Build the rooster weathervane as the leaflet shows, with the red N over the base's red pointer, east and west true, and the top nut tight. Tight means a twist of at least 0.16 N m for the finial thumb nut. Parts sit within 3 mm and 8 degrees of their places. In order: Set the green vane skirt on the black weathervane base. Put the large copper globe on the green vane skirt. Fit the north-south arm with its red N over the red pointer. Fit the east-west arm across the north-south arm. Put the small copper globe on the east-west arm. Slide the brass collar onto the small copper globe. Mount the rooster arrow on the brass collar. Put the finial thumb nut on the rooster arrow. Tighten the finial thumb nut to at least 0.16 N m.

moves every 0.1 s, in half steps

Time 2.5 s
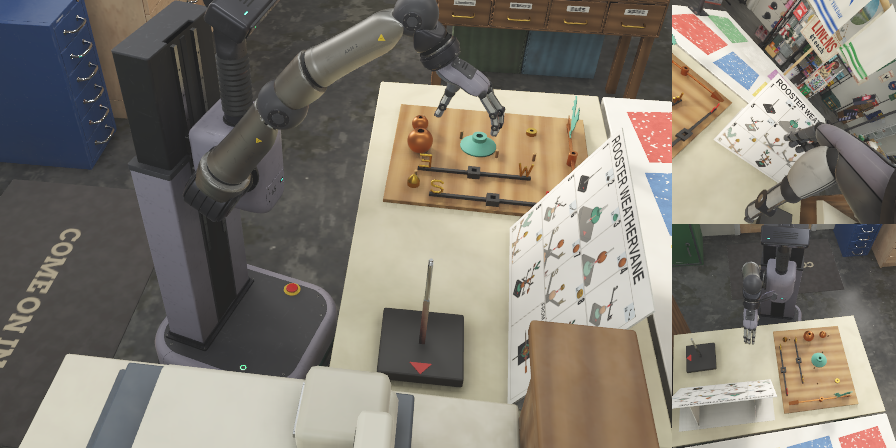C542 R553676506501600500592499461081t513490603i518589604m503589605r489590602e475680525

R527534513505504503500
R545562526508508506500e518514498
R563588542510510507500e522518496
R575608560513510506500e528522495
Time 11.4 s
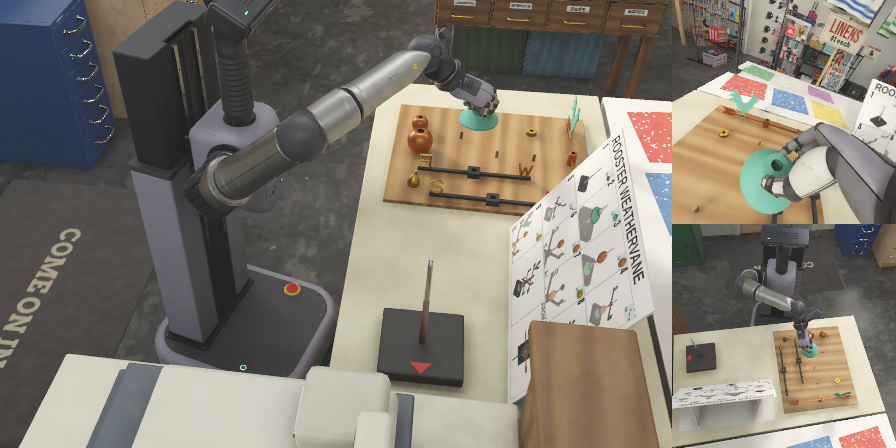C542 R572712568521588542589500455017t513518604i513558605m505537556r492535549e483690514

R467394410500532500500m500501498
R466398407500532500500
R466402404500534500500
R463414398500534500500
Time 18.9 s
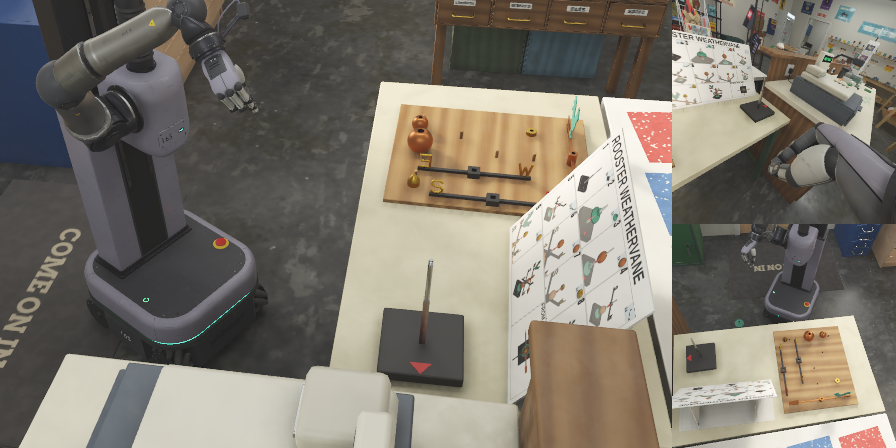C542 R461684528547588508517500401000t512534604i514542605m505538553r492536547e366684548

R497512501e523508506
R496520499e523516506
R496526499e524526507
R496534499e524532507
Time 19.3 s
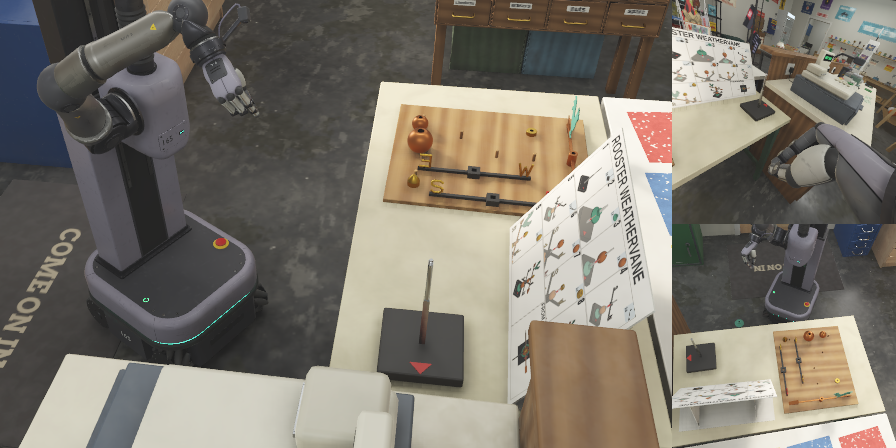C542 R461686528547588508517500401000t512534604i514542605m505538553r492536547e366686548

R494542501e525540505
R496552499e524548504
R496558499e522552503
R496566499e519554501
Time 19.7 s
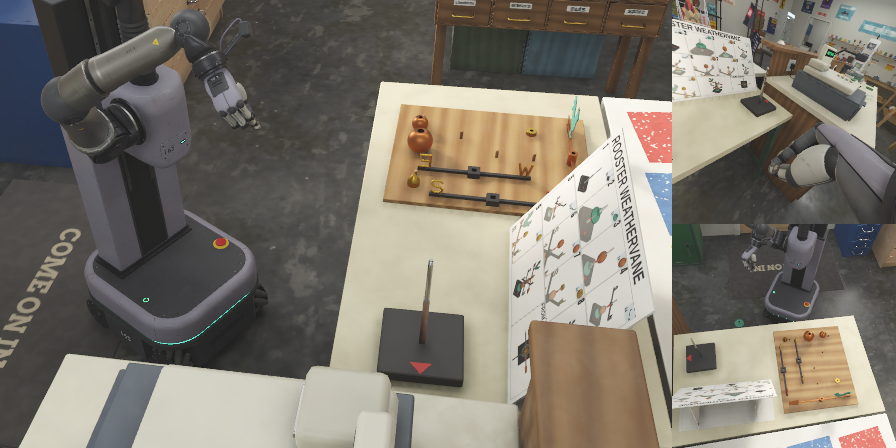C542 R461695528547588508517500401000t512534604i514542605m505538553r492536547e366694548

R496564499e518554502
R496562499e519554503
R496558499e521554505
R497558501e521554505
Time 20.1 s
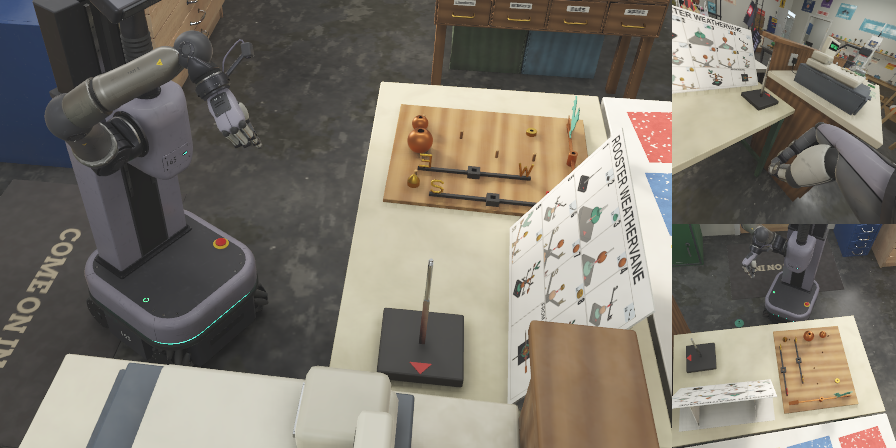C542 R461705528547588508517500401000t512534604i514542605m505538553r492536547e366703548

R496556499e522552503
R496554499e521550505
R496550499e523550506
R497552501e523552506
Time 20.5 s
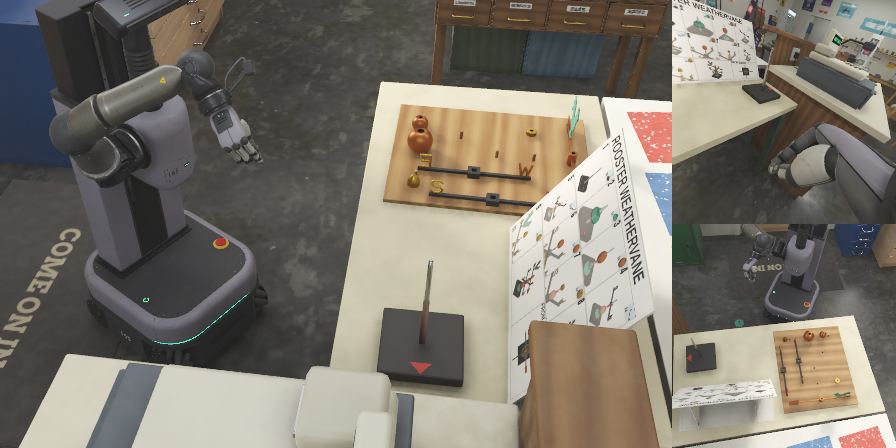C542 R461714528547588508517500401000t512534604i514542605m505538553r492536547e366712548

R496552502e523552506
R497558501e521552505
R496556499e521552505
R496554499e521552505
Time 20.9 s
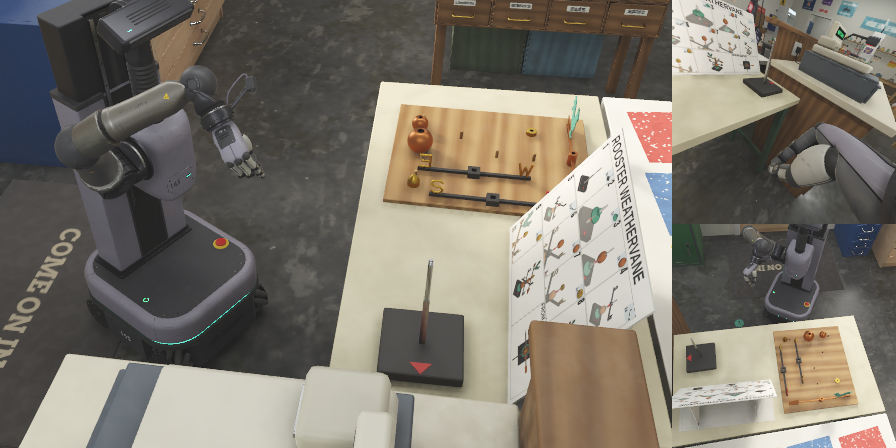C542 R461723528547588508517500401000t512534604i514542605m505538553r492536547e366721548

R496556499e519554503
R497556501e521554505
R497556501e521554505
R497558501e519554503
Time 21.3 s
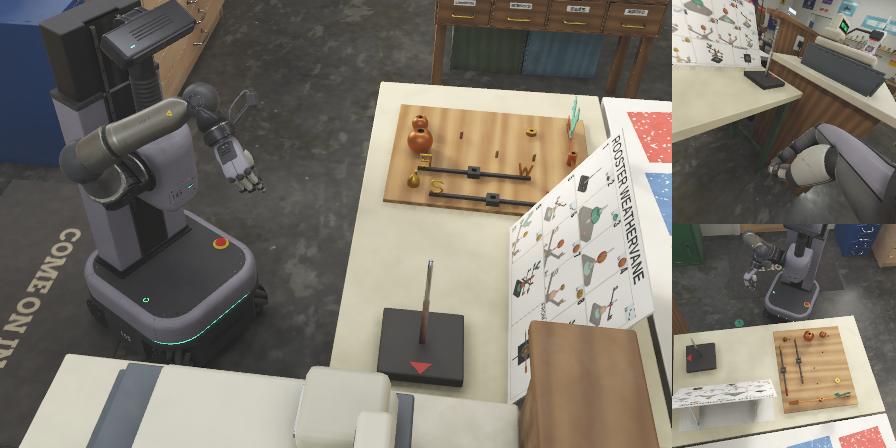C542 R461732528547588508517500401000t512534604i514542605m505538553r492536547e366730548

R496556499e519552503
R496556499e519552503
R496554499e518552505
R497552501e520552506
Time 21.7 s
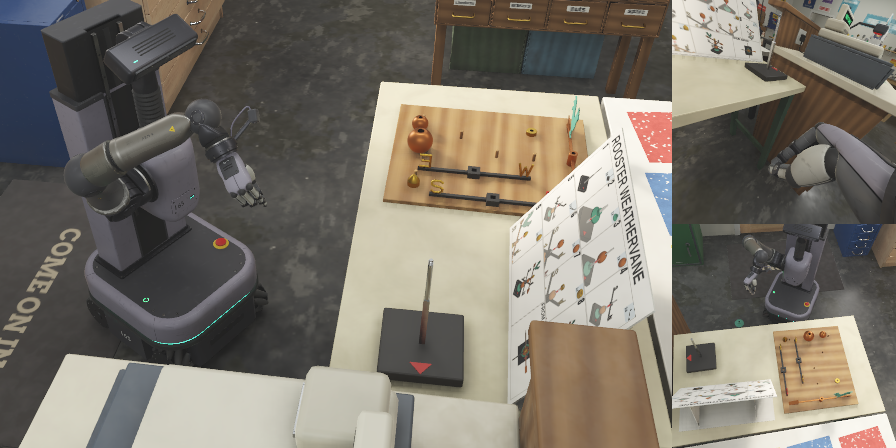C542 R461740528547588508517500401000t512534604i514542605m505538553r492536547e366739548

R497556501e519552503
R497556501e519552503
R496554499e519552503
R496554499e518552505
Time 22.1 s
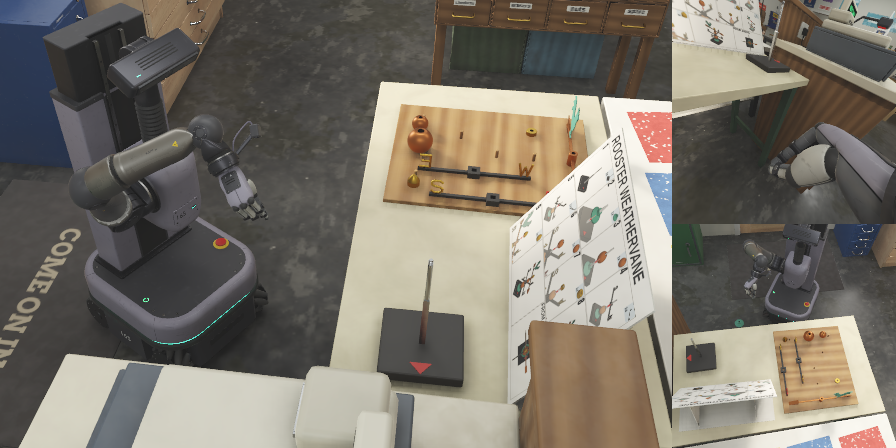C542 R461750528547588508517500401000t512534604i514542605m505538553r492536547e366748548

R497556501e518554505
R497558501e519554503
R497556501e518554502
R497556501e518552502
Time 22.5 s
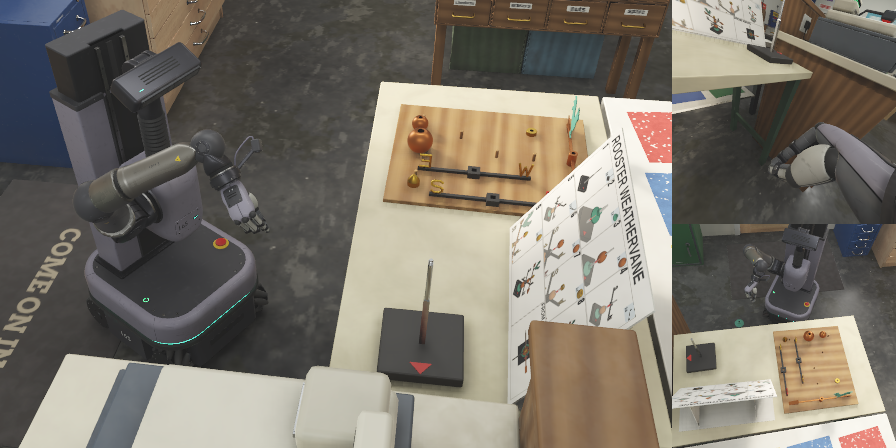C542 R461759528547588508517500401000t512534604i514542605m505538553r492536547e366757548

R496554499e517552504
R497554501e517552504
R496554499e517552504
R497554501e518552505
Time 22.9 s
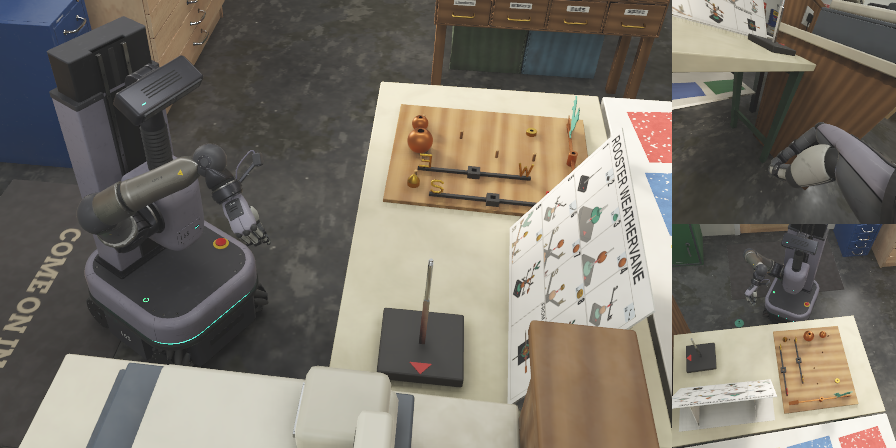C542 R461767529547588508517500401000t512534604i514542605m505538553r492536547e366766548

R498556499e518554502
R498554499e518552502
R497552501e518550502
R497550501e517550504
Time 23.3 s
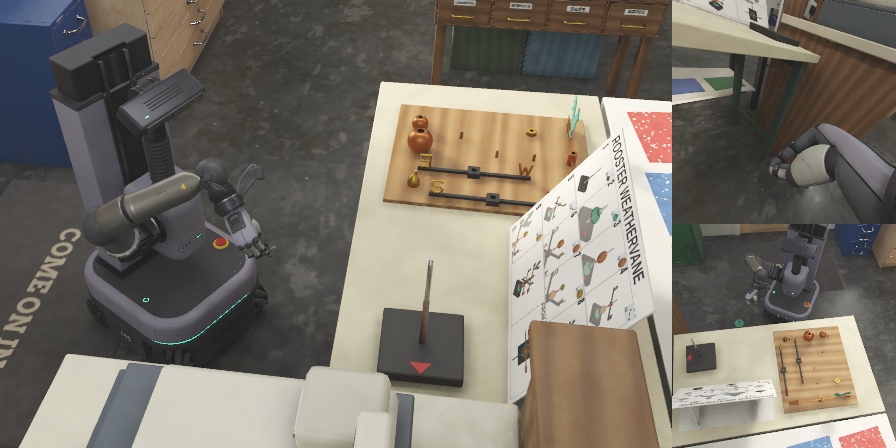C542 R461776528547588508517500401000t512534604i514542605m505538553r492536547e367775548

R497546501e520550506
R497540501e520546509
R497530501e520536506
R497522501e518524505
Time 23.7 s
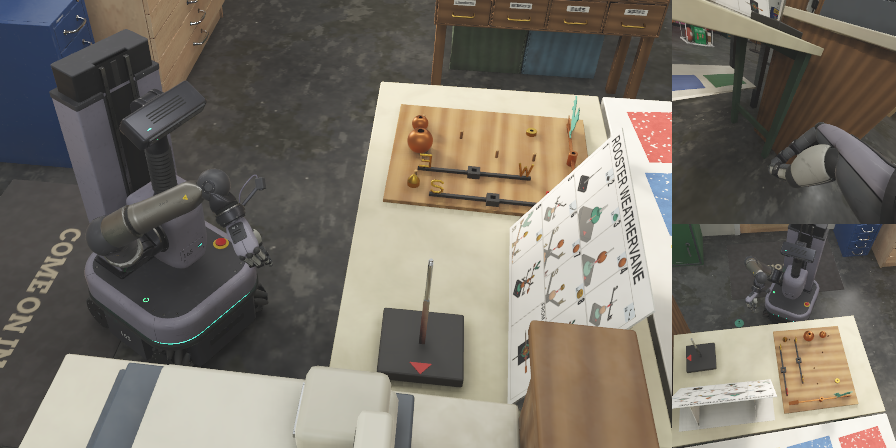C542 R461783529547588508517500401000t512534604i514542605m505538553r492536547e367782549

hold
hold
hold
R486518495500496500500
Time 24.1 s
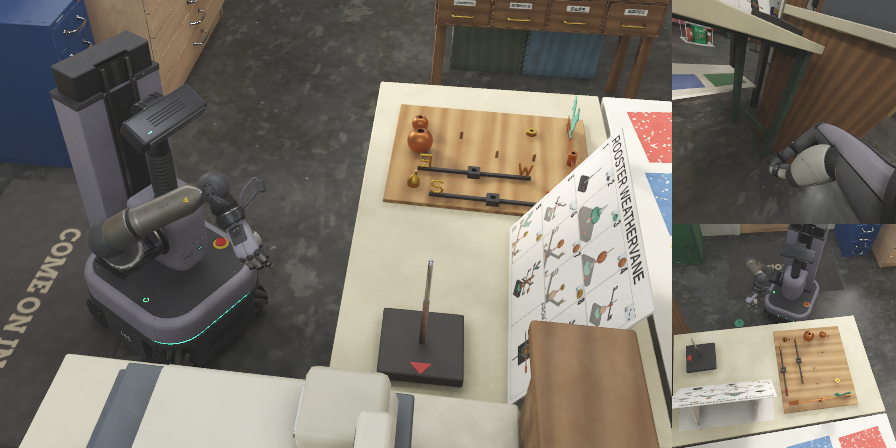C542 R461784529547588508517500401000t512534604i514542605m505538553r492536547e368784549

R474536492500490500500t501506498i501494498m500499501r500500501
R456562487500484500500t500501499i500500499m500499504r500499504
R444582484500478500500t500497500i499505500m500498507r500500506
R431600480500472500500t500494500i499508500m500499507r500499505
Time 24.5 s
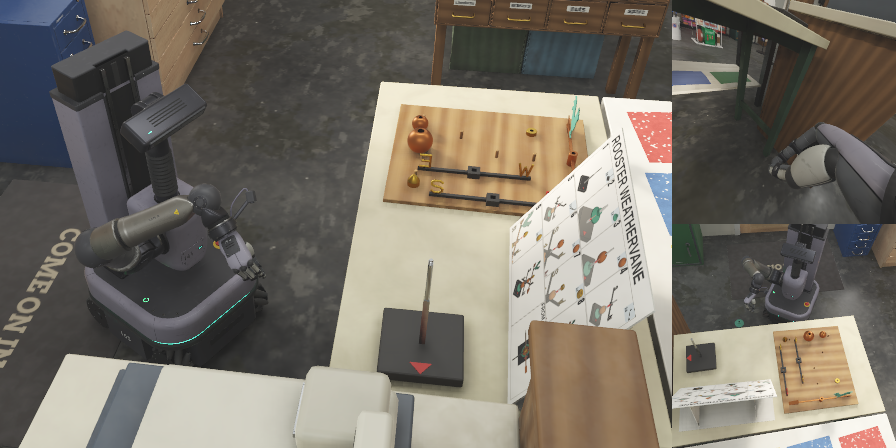C542 R457790527546588510522500403000t512534604i514543605m505537556r492535550e359788543

R424612480500468500500t500496500i499506500m500500505r500499504e413586444
R420618480500468500500t500494500i499507500m500500502r500499503
R418620479502466501500m500500501r500499502
R419620477502466501500t500495500i499505500m500500501
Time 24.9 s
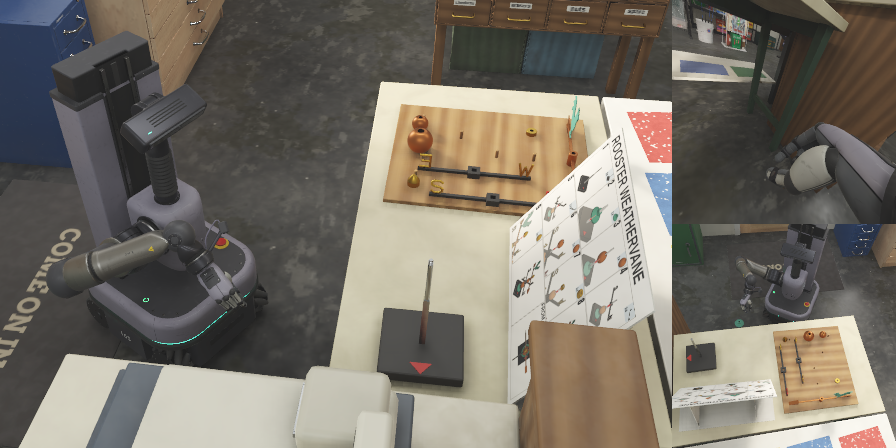C542 R443811524543588519541499409004t512527604i513552605m505536562r492534555e342804535

R419620477502466501500t501495500i500504500
R418620479500468500500t501495500i500505500
R418620479500468500500t500496500i500505500
R418620479500466500500t500496500i500504500
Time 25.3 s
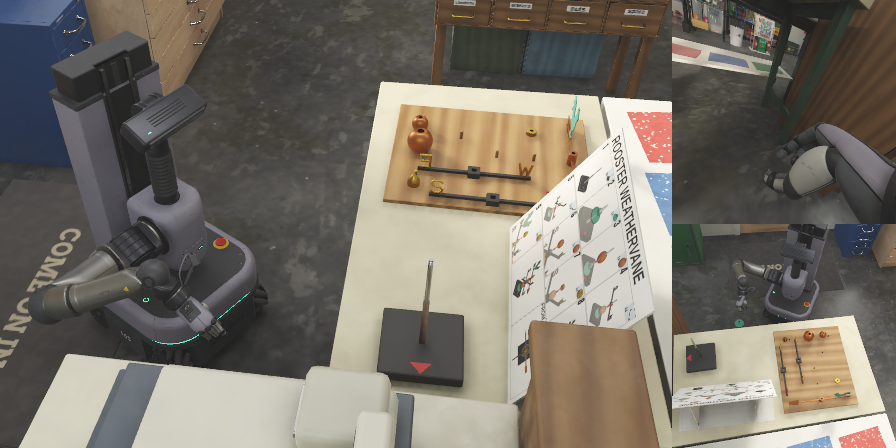C542 R431828520540588526556499417011t513522604i513556605m505536563r492534556e327825533

R419620477502466501500t500496500i500504500
R419620477502466501500t500496500i500504500
R419620477500466500500t500495500i500504500
R418620479500466500500i500504500
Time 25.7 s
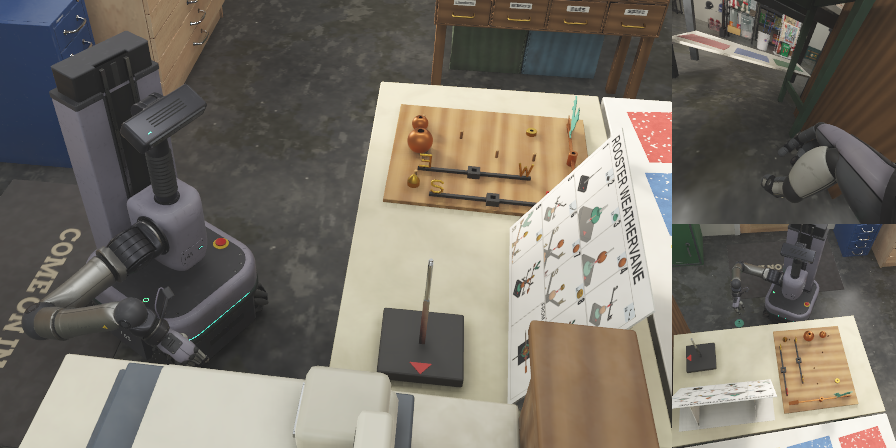C542 R417848517534588534571500430018t513518604i513561605m505536563r492534556e317844539

R418620479499466502500t500495500i500504500
R421620478499468502500
R422622479499468502500t500496500i500504500
R425624483500472500500
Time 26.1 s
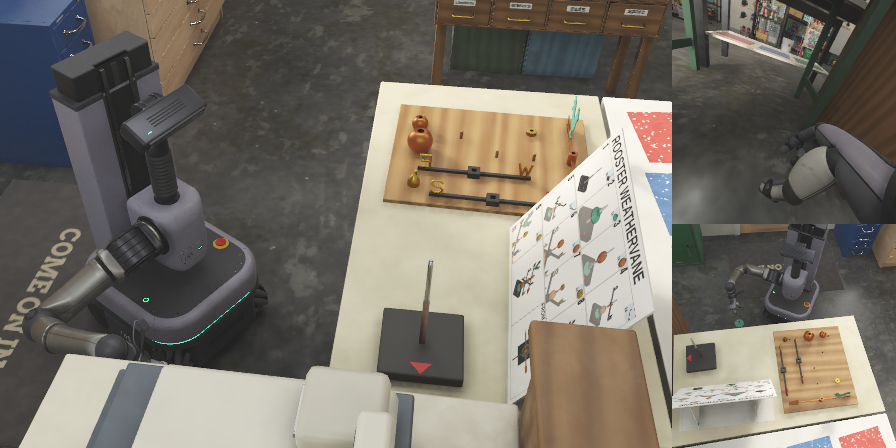C542 R402870513526588540584500446026t512513604i513566605m505536563r492534556e312857547

R428628485500474500500t500497500
R435630490500480500500
R443634495499484502500
R450638500499490502500e494526527
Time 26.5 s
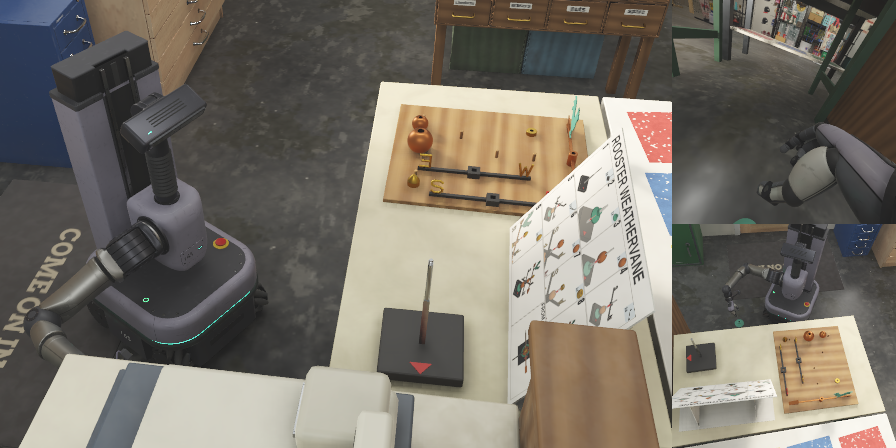C542 R391892511520588543591500458029t512510604i513568605m505536563r492534556e309863554

R456640504e497530527
R459638506e500532524
R463634509e504532519
R471618507e508528513
